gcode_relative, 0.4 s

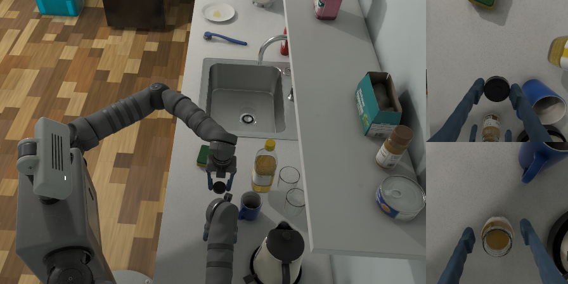R 496 -92 59, 6 16 -98, 94 -34 0, 87. L 540 78 119, 0 0 -100, 95 -31 0, 48. Camera 276 -660 1338, 19 60 -78, 96 -26 3

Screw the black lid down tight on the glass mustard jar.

T1 G91 G1 X0.1 Y0.9 Z-5.9 A10.7 B-3.6 C-0.3 S86.5
T2 G91 G1 X0.0 Y0.0 Z0.0 A0.0 B0.0 C0.0 S39.0
